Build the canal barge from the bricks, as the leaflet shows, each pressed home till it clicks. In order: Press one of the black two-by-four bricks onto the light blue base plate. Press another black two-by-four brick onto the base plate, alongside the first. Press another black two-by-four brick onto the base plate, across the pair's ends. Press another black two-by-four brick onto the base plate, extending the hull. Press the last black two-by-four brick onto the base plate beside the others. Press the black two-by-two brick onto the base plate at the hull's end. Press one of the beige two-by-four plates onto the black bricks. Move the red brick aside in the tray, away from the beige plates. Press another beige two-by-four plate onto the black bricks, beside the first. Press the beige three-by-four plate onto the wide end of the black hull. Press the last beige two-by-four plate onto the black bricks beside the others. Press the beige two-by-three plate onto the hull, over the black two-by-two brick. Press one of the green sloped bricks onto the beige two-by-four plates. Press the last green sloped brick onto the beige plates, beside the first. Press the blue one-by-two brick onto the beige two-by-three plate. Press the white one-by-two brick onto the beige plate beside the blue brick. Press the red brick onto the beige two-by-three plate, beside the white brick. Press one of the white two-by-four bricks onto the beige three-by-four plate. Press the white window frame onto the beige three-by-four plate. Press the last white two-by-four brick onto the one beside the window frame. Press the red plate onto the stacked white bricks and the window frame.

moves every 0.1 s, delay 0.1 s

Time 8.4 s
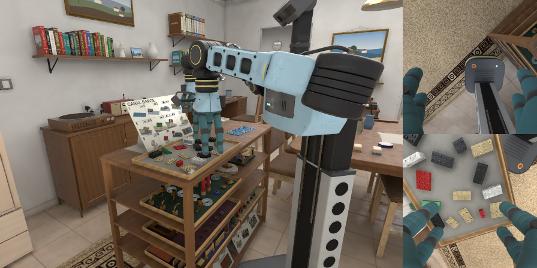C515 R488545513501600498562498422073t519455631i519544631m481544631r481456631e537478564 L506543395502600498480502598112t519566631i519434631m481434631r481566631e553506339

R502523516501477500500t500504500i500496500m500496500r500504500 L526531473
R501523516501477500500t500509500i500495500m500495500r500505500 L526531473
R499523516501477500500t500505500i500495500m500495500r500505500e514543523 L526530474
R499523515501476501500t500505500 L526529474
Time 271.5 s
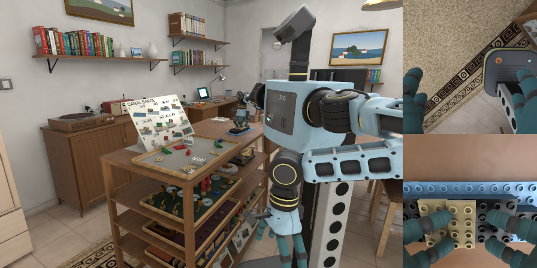C515 R566596632498600500565501576035t519474610i519525609m481525609r481474610e602554564 L546601359503600498480502598112t519566631i519434631m481434631r481566631e609526331

R498491498t500503499i500496499m500496499r500504499
R498492498501500498500t500505498i500494498m500494498r500507497
Rt500505497i500494497m500494497r500508496
Rt500500499i500503501m500503501r500499499
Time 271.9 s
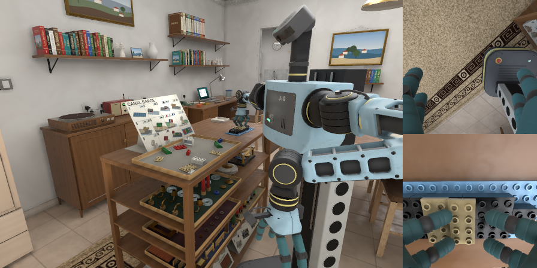C515 R566594632500600501565499576030t519475610i519522608m481522609r481476610e602554565 L546601359503600498480502598112t519566631i519434631m481434631r481566631e610527331

hold
Rt500505500i500497502m500497502r500504501
Rt500505500i500496500m500496500r500504500
R499501498t500505500i500495500m500495500r500505500
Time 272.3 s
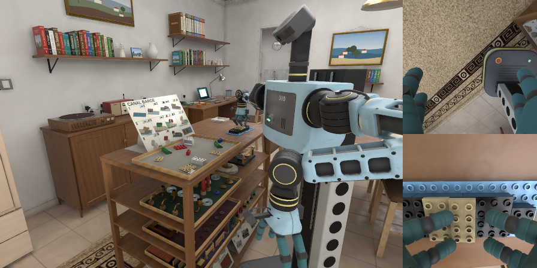C515 R566593632501600501565499576026t519479609i519521609m481521609r481479609e602554565 L546601359503600498480502598112t519566631i519434631m481434631r481566631e610527331

Rt500505500i500495500m500495500r500505500
Rt500505500i500495500m500495500r500505500
Rt500505500i500495500m500495500r500505500
Rt500505500i500495500m500495500r500505500
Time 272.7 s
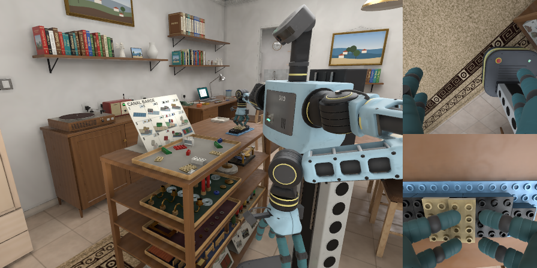C515 R566594632501600501565499576016t519484609i519516609m481516609r481484609e601554565 L546601359503600498480502598112t519566631i519434631m481434631r481566631e610527331

Rt500505500i500495500m500495500r500505500
Rt500505500i500495500m500495500r500505500
Rt500505500i500495500m500495500r500505500
Rt500505500i500495500m500495500r500505500
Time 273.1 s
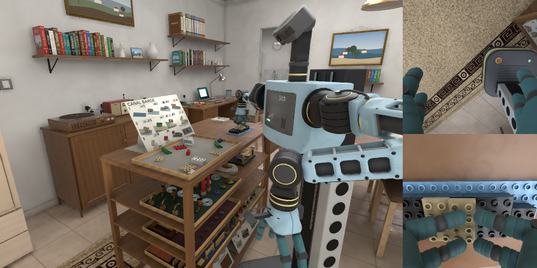C515 R566594632501600501565499576004t519490609i519511609m481511609r481489609e601554565 L546601359503600498480502598112t519566631i519434631m481434631r481566631e610527331

Rt500504500i500495500m500495500r500505500
Rt500501499i500498499m500498499r500501499
Rt500505496i500493494m500493494r500507495
Rt500509493i500487489m500487489r500512490
Rt500511491i500484486m500484486r500516486
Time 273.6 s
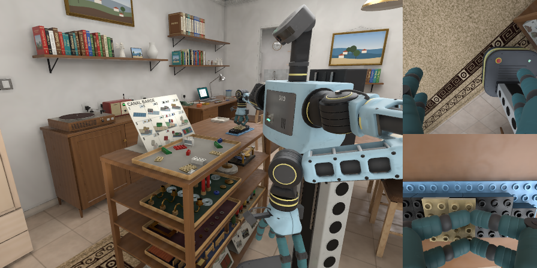C515 R566594632501600501565499576000t519495608i519506608m481506608r481494608e602554565 L546601359503600498480502598112t519566631i519434631m481434631r481566631e610527331

Rr500515487
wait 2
R496501495
R494502492
R494503492
hold
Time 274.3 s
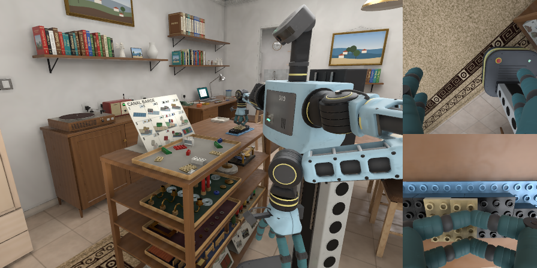C515 R565594631501600501565499576000t519496608i519505608m481505608r481495608e602554565 L546601359503600498480502598112t519566631i519434631m481434631r481566631e610527331

R497502497
hold
hold
hold
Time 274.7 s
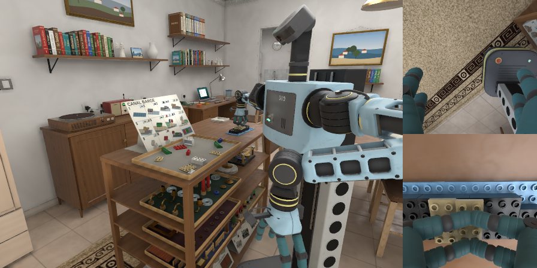C515 R564594631501600501565499576000t519496608i519505608m481505608r481495608e602555564 L546601359503600498480502598112t519566631i519434631m481434631r481566631e610527331

R499501498
R499503498
R500506498
R500508498
R499509498
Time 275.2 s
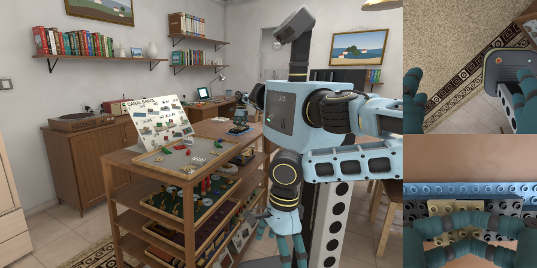C515 R564595631501600501565499576000t519496608i519505608m481505608r481495608e602555564 L546601359503600498480502598112t519566631i519434631m481434631r481566631e610527331

R499511498m500486488r500514488
R499512498
R499513498t500509493i500486488
R500513499
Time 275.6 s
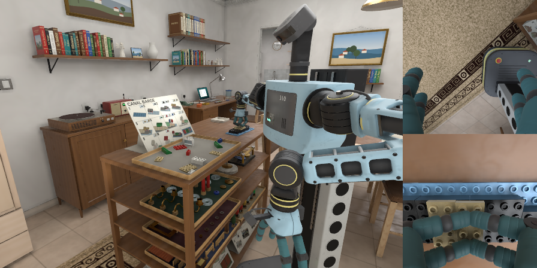C515 R564596630500600501565499576000t519496607i519505607m481504607r481495607e602555564 L546601358503600498480502598112t519566631i519434631m481434631r481566631e609527331

R500512499
R500513499
R500514499
hold
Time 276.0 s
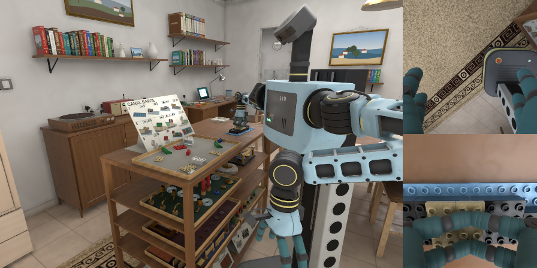C515 R564597630500600502565499576000t519496607i519505606m481505607r481495606e601555564 L546601358503600498480502598112t519566631i519434631m481434631r481566631e609527331

R500515499i500486489
Rr500513490
hold
R500515499
Ri500486490
R500516499
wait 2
R499507499
R499510499
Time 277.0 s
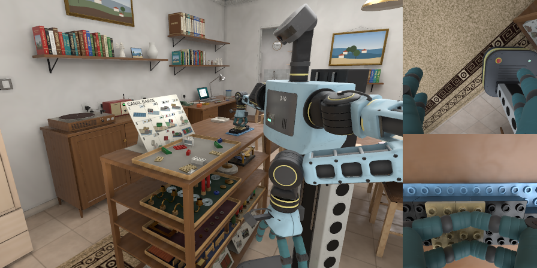C515 R564597630500600502565498576000t519496606i519506606m481505606r481495605e601555564 L546601358503600498480502598112t519566631i519434631m481434631r481566631e609527331

R499507498
R499502498
R498494497
R496486496
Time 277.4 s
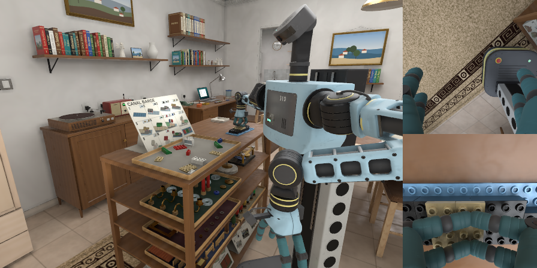C515 R564597630500600501565499576000t519496606i519506606m481505606r481495606e602555564 L546601359503600498480502598112t519566631i519434631m481434631r481566631e609527331

R492478492500502500500
R486473486500503500500i500485488
R478475479500505500500r500514488
R471479473500506500500e492503504
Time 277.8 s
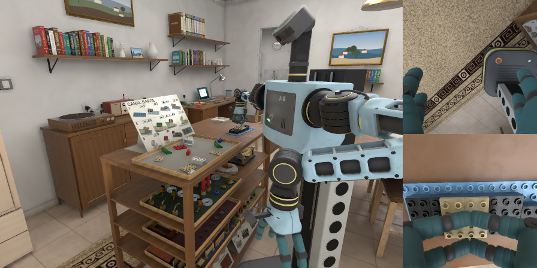C515 R562590628500600501566499575000t519496607i519505608m481504608r481495607e602554565 L546600359503600498480502598112t519566631i519434631m481434631r481566631e610527331

R465484466499509500500t500506496i500490492m500490492r500510492
R461488460499511500500t500498499i500499498m500500498r500501498
R458491454499513500500t500493501i500506501m500507501r500494501
R456493450499514500500t500493501i500506501m500507501r500493501e492506502
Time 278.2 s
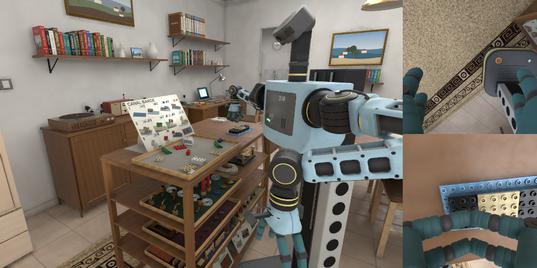C515 R550585616501600501574499567000t519493608i519507608m481507608r481493608e600557565 L546600359503600498480502598112t519566631i519434631m481434631r481566631e610527331

R456494448499516500500t500493501i500508501m500508501r500492501e494501503
R458496447499518500500t500494501i500506501m500506501r500494501e495498504
R460497445499519500500i500505500m500505500r500495500e494497505
R461499444499520500500t500495500i500505500m500505500r500495500
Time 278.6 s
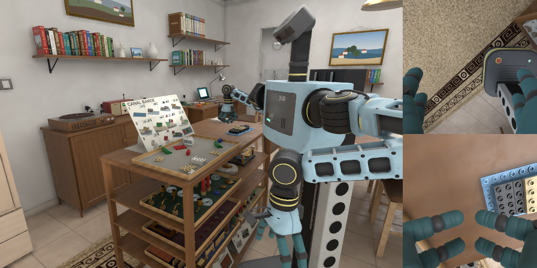C515 R538583603501600502584498555012t519486609i519514609m481514609r481486609e598557565 L546601359503600498480502598112t519566631i519434631m481434631r481566631e610527331

R462499443499520500500e489499507
R462500442499520500500t500496500i500505500m500504500r500496500
R463501442499520500500i500503500m500503500e484499509
R464501442498520500500t500496500i500504500m500504500r500496500
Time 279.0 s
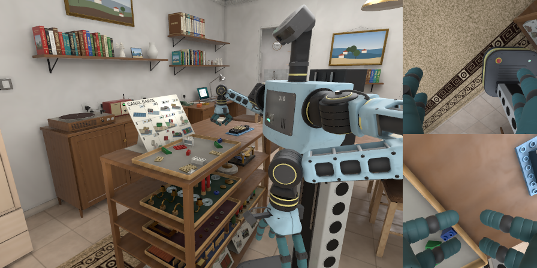C515 R527582586502600502593498535022t519481609i519519609m481519609r481481609e594557568 L546601359503600498480502598112t519566631i519434631m481434631r481566631e610527331

R465501441498520500500
R466500440499520500500t500496500i500504500m500504500r500496500
R466499439499520501500
R467500438499520501500t500497501i500503501m500504501r500497501
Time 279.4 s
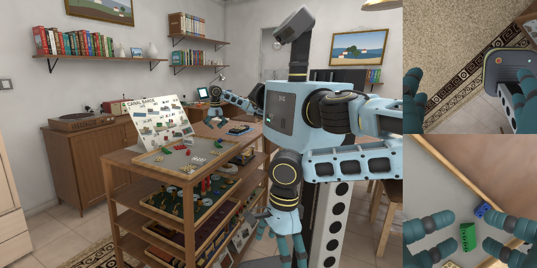C515 R516582568502600501599498515030t519477609i519523609m481522609r481477609e586556572 L546601359503600498480502598112t519566631i519434631m481434631r481566631e610527331

R468500438499520501500
R469501438499520500500t500498502i500503502m500503502r500497502
R470502438499520500500t500499501i500502501
R470502438498520500500t500498502i500503502m500502502r500497502
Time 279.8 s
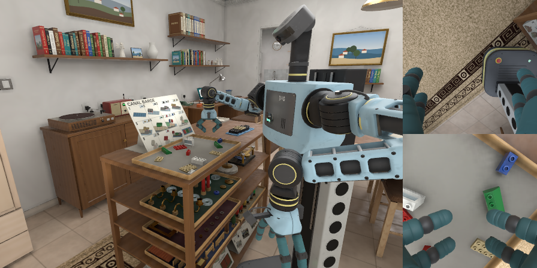C515 R507582549502600501600498493035t519474611i519525610m481526610r481475610e572552576 L546601359503600498480502598112t519566631i519434631m481434631r481566631e610527331

R471502436498520501500i500502501e453462508
R472503434498520501500t500498502i500502502m500502502r500498502
R474504434498520500500
R475504435498521500500
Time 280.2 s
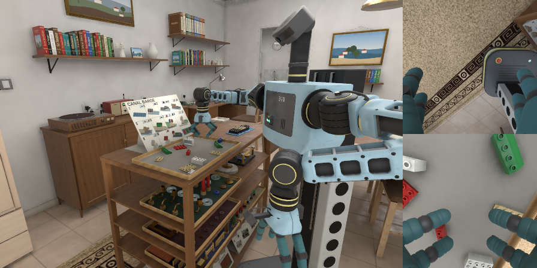C515 R498583528502600501595499470040t519472613i519528612m481528613r481472612e549533579 L546601359503600498480503598112t519566631i519434631m481434631r481566631e610527331

R476504437498521500500e448439479
R477505438498521500500 Le502495501
R479505438498519501500e454454465
R482507439498518501500
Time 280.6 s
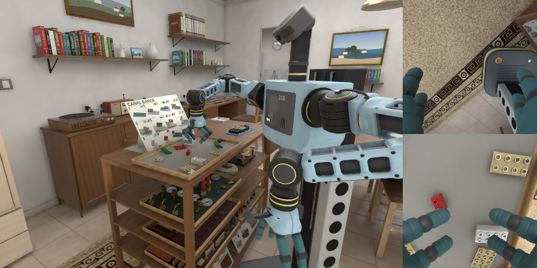C515 R492583511502600500588498452040t519472613i519528613m481528613r481472613e533516572 L546601359503600498480502598112t519566631i519434631m481434631r481566631e610526331

R483506442498516501500
R484507446498515500500e471474461
R486506451498513500500
R488506457499511500500
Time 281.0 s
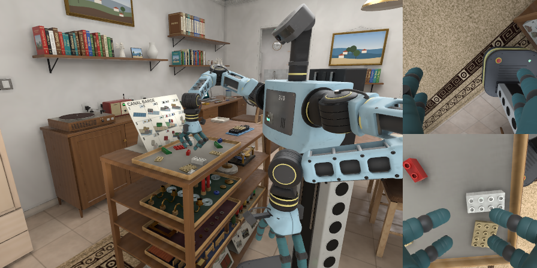C515 R487585494502600499578498437040t519472613i519528613m481528613r481472613e518504557 L546601359503600498480502598112t519566631i519434631m481434631r481566631e610526331

R490507462499509501500
R491509467499507501500
R493510473
R495511479499503500500
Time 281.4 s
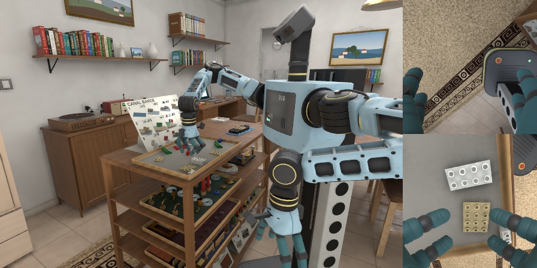C515 R485587482502600499572498430040t519472613i519528613m481528613r481472613e511500544 L546601359503600498480502598112t519566631i519434631m481434631r481566631e610526331

R497510486
R497508491
R498506495
hold
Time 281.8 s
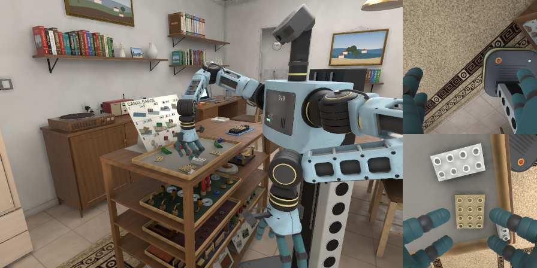C515 R484590478502600498570497429040t519472613i519528613m481528613r481472613e508501539 L546601359503600498480502598112t519566631i519434631m481434631r481566631e610526331

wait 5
R498502499
hold
hold
R499503500
R499504500501500501500
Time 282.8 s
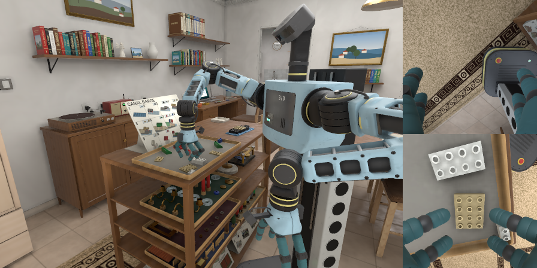C515 R484590478502600498570497429040t519472613i519528613m481528613r481472613e508501539 L546601359503600498480502598112t519566631i519434631m481434631r481566631e610526331

R499508501
R499511500
R499514500
R500515499501500500500
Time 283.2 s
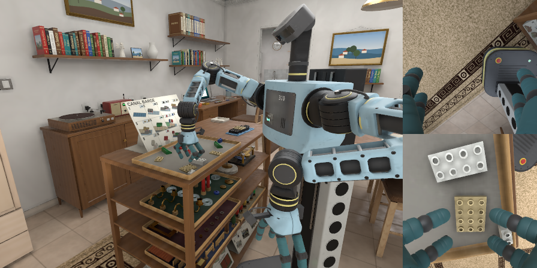C515 R484593478501600499570498429040t519472613i519528613m481528613r481472613e508502538 L546601359503600498480502598112t519566631i519434631m481434631r481566631e610526331

R499515499
R499515499501500501500
R499515499
R499515498
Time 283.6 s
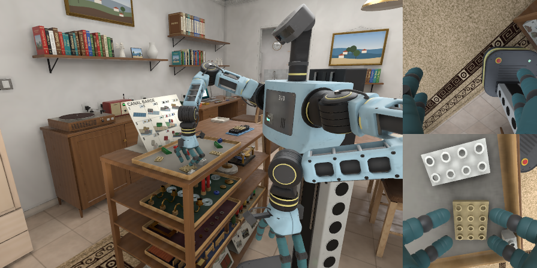C515 R484597478500600499570499429040t519472613i519528613m481528613r481472613e506503537 L546601359503600498480502598112t519566631i519434631m481434631r481566631e610526331

R499515499e501506506
R498514499
R498512499
R498509499
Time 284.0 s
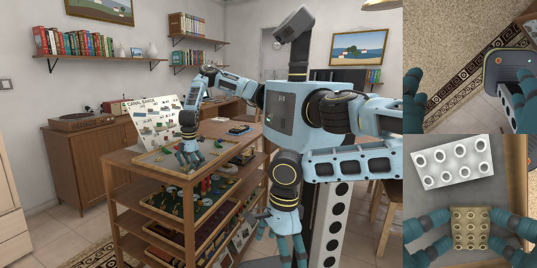C515 R484601479500600499570500429040t519472613i519528613m481528613r481472613e505505536 L546601359503600498480502598112t519566631i519434631m481434631r481566631e610526331

hold
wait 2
Rt500500499i500501500
hold
hold
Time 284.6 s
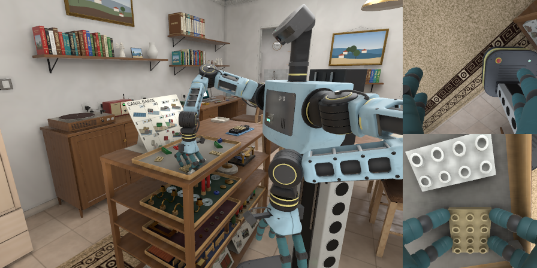C515 R484602478500600499570500429039t519472612i519527612m481527612r481472612e505506536 L546601359503600498480502598112t519566631i519434631m481434631r481566631e610526331

R499504499t500501500i500497499m500497499r500503499
Rt500503499i500494498m500494498r500506498
hold
R499504499i500496499m500496499
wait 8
R499503499
hold
R499502499
hold
R499501499
R499500499
hold
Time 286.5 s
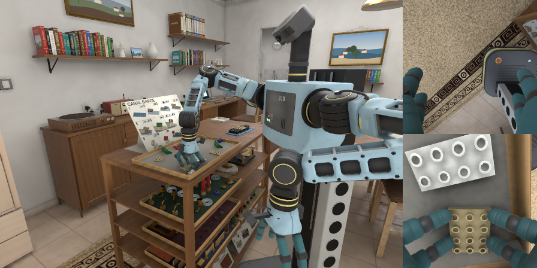C515 R484602478500600499570500429036t519473612i519526611m481527612r481473612e505506536 L546601359503600498480502598112t519566631i519434631m481434631r481566631e610526331

R499499499t500502499i500497499m500496498r500505497
R498499499m500496498
R498498499
R498498499t500502499i500497498m500497498
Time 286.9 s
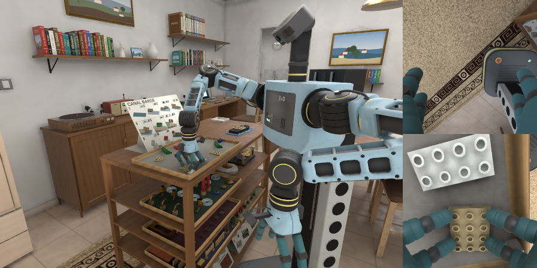C515 R484601478500600499570500429032t519475611i519524611m481524611r481477610e505505536 L546601359503600498480502598112t519566631i519434631m481434631r481566631e610526331

R498498499t500503497i500496497m500496497r500503498
R498497499t500504497i500496497m500496497r500503498
Rt500505497i500494497m500494497r500506497
R499502498t500504501i500496501m500496501r500504501
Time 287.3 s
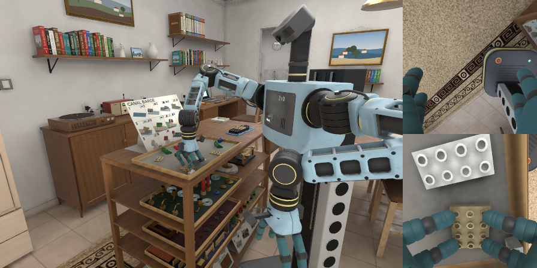C515 R484600479500600499570500429024t519479608i519519608m481519608r481481608e506505536 L546601359503600498480502598112t519566631i519434631m481434631r481566631e610526331

Rt500504501i500497501m500496501r500504501
Rt500504502i500497502m500497502r500503502
Rt500505501i500496501m500496501r500504501
R499502499t500505500i500496500m500495500r500505500
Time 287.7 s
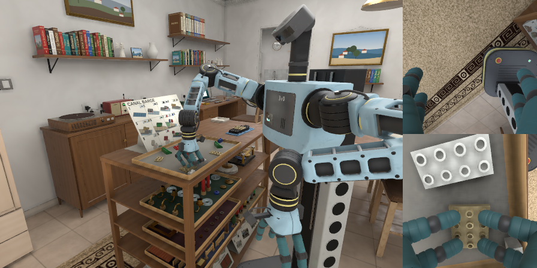C515 R484600478500600499570500429016t519484609i519516609m481516609r481485609e506505536 L546601359503600498480502598112t519566631i519434631m481434631r481566631e610526331

Rt500505500i500495500m500495500r500505500
Rt500505500i500495500m500495500r500505500
Rt500505500i500495500m500495500r500505500
Rt500505500i500495500m500495500r500505500
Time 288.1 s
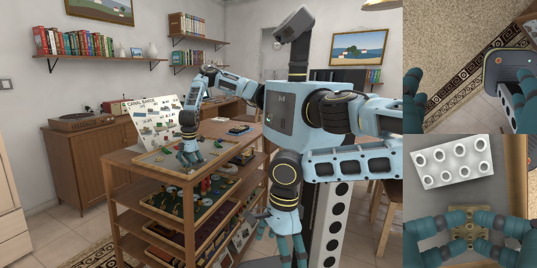C515 R484600478500600499570500429004t519490609i519510609m481510609r481490609e506505536 L546601359503600498480502598112t519566631i519434631m481434631r481566631e610526331

Rt500505500i500495500m500495500r500505500
R499500499t500501499i500499499m500499499r500501499
R497499498t500498500i500502500m500501500r500498500
R495499495500498499500t500491501i500509501m500509501r500491501
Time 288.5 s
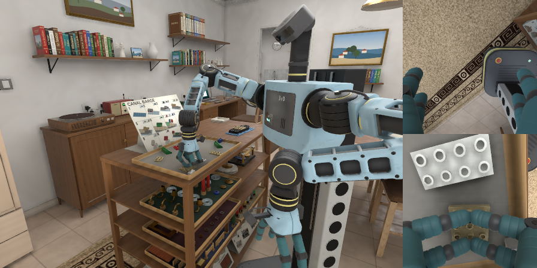C515 R484600478500600499570500429000t519493609i519507609m481507609r481493609e506505536 L546601359503600498480502598112t519566631i519434631m481434631r481566631e610526331

R494500495t500484501i500516501m500516501r500484501
Rt500484501i500517501m500517501r500483501
R497503497t500488500
hold
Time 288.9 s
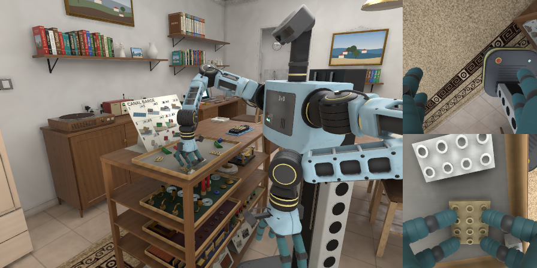C515 R483600477501600499572499430028t519477611i519522610m481522611r481478610e505505535 L546601359503600498480502598112t519566631i519434631m481434631r481566631e610526331

R499504499t500498500m500503500
R499504499
R499504499
R499504499
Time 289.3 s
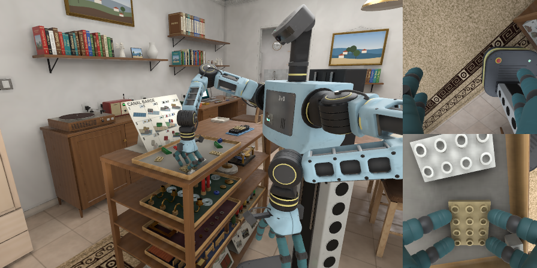C515 R483600477501600499572499430036t519474611i519526610m481526611r481474611e505505535 L546601359503600498480502598112t519566631i519434631m481434631r481566631e610526331

hold
hold
hold
R497502499
hold
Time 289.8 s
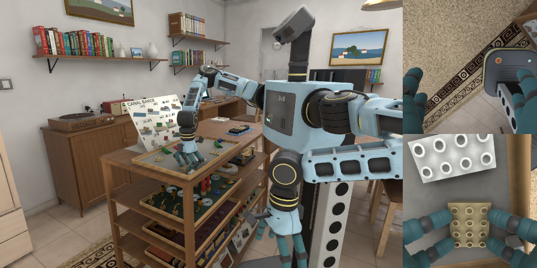C515 R483601477501600499572499430036t519474611i519526610m481526611r481474611e505505535 L546601359503600498480502598112t519566631i519434631m481434631r481566631e610526331

R497502499
hold
Rt500503499i500496499m500497499r500503499
R498502498
Rr500503499
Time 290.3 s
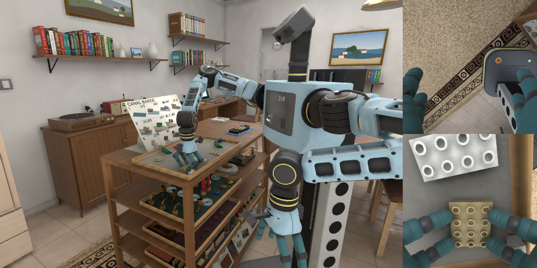C515 R483601477501600499572499430035t519474610i519526610m481526611r481474610e505506534 L546601359503600498480502598112t519566631i519434631m481434631r481566631e610526331

Rt500505499i500494499m500498499r500503499
R499502499t500506499m500494499r500506499
Ri500499499
R499503499t500501499m500499499r500501499
Rt500503497i500495497m500496497r500503497
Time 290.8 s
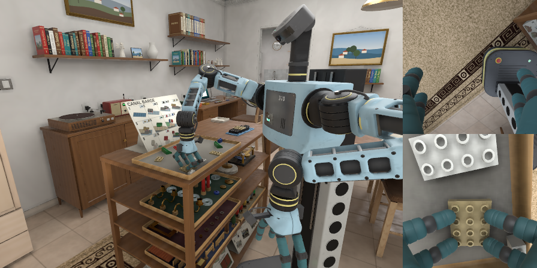C515 R483601477501600499572499430028t519478610i519523610m481523610r481478610e505506534 L546601359503600498480502598112t519566631i519434631m481434631r481566631e610526331

Rt500504497i500492496m500493496r500506496
hold
Ri500493497
hold
hold
hold
R498503499
R498504499
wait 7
R498503499
R498502499
R498501499
hold
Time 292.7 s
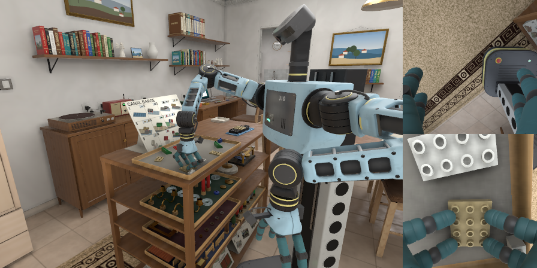C515 R483601477501600499572499430028t519478609i519523609m481523609r481478609e505506534 L546601359503600498480502598112t519566631i519434631m481434631r481566631e610526331

R499500499
hold
R500499499
R499498499
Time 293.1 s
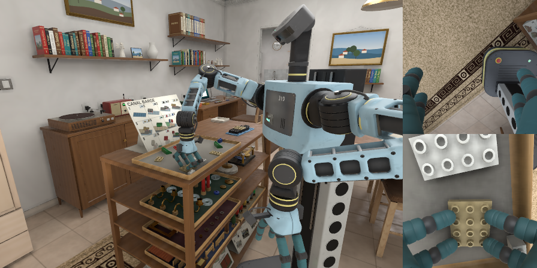C515 R483601477501600499572499430028t519478609i519523609m481523609r481478609e505505534 L546601359503600498480502598112t519566631i519434631m481434631r481566631e610526331

R498498499
R498498498
R498498498
R499497499
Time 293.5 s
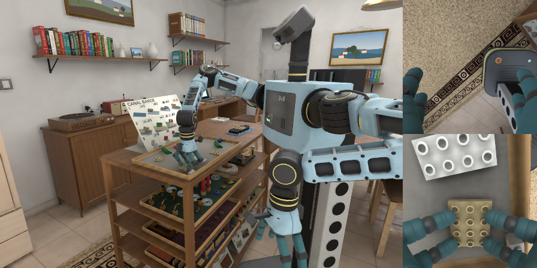C515 R483600477501600499572499430028t519478609i519523609m481523609r481478609e505505535 L546601359503600498480502598112t519566631i519434631m481434631r481566631e610526331

R499497499
hold
hold
hold
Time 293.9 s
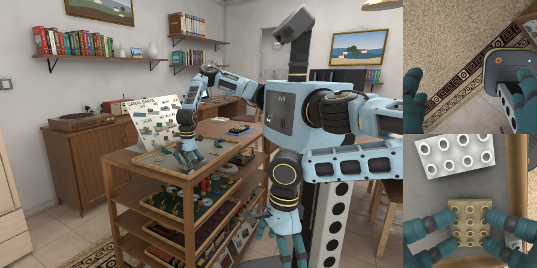C515 R483599477501600499572499430028t519478609i519523609m481523609r481478609e505504535 L546601359503600498480502598112t519566631i519434631m481434631r481566631e610526331

hold
R499501499
R499500499
R499499499
R499499499
R499497499
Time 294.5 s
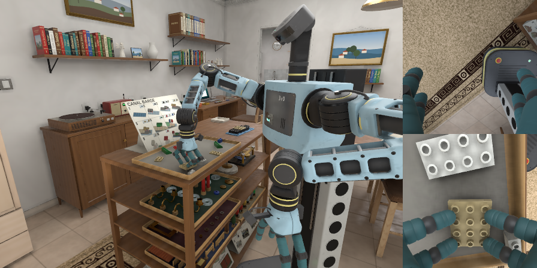C515 R483598477501600499572499430028t519478609i519523609m481523609r481478609e505504535 L546601359503600498480502598112t519566631i519434631m481434631r481566631e610526331

R498494499
R498490500
R499487501
R499486505
